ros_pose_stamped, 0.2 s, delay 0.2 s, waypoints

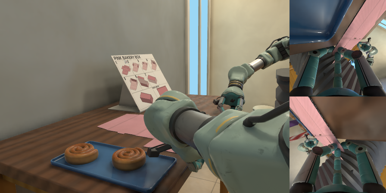R 369 -171 810, 2 79 -61, -87 -29 -39, 8, tips 0 -10 147, 15 8 147, -8 4 147. L 376 173 811, -2 -79 -61, 86 -32 39, 8, tips 0 8 147, 15 -9 147, -8 -5 147. Base. Camera 224 719 1067, 49 -85 -18, -87 -49 -4
right_pose: {position: {x: 0.3692, y: -0.1709, z: 0.8102}, orientation: {x: -0.773, y: 0.458, z: 0.217, w: 0.383}}
right_gripper: {position: 0.0079}
right_thumb: {thumb_x: 0.0000, thumb_y: -0.0098, thumb_z: 0.1470}
right_index: {index_x: 0.0149, index_y: 0.0085, index_z: 0.1469}
right_middle: {middle_x: -0.0081, middle_y: 0.0040, middle_z: 0.1472}
left_pose: {position: {x: 0.3762, y: 0.1732, z: 0.8106}, orientation: {x: 0.782, y: 0.442, z: -0.224, w: 0.379}}
left_gripper: {position: 0.0078}
left_thumb: {thumb_x: 0.0000, thumb_y: 0.0082, thumb_z: 0.1473}
left_index: {index_x: 0.0153, index_y: -0.0091, index_z: 0.1474}
left_middle: {middle_x: -0.0085, middle_y: -0.0047, middle_z: 0.1472}
base: {forward: 0.0000, left: 0.0000, turn_left: 0.000}

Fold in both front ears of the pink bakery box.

right_pose: {position: {x: 0.3687, y: -0.1715, z: 0.8127}, orientation: {x: -0.783, y: 0.463, z: 0.204, w: 0.362}}
right_thumb: {thumb_x: 0.0000, thumb_y: 0.0121, thumb_z: 0.1330}
right_index: {index_x: -0.0113, index_y: -0.0067, index_z: 0.1283}
right_middle: {middle_x: 0.0193, middle_y: -0.0113, middle_z: 0.1258}
left_pose: {position: {x: 0.3764, y: 0.1729, z: 0.8143}, orientation: {x: 0.792, y: 0.448, z: -0.212, w: 0.357}}
left_gripper: {position: 0.0110}
left_thumb: {thumb_x: 0.0000, thumb_y: -0.0147, thumb_z: 0.1317}
left_index: {index_x: -0.0134, index_y: 0.0078, index_z: 0.1264}
left_middle: {middle_x: 0.0188, middle_y: 0.0109, middle_z: 0.1245}
base: {forward: -0.0002, left: -0.0001, turn_left: 0.000}
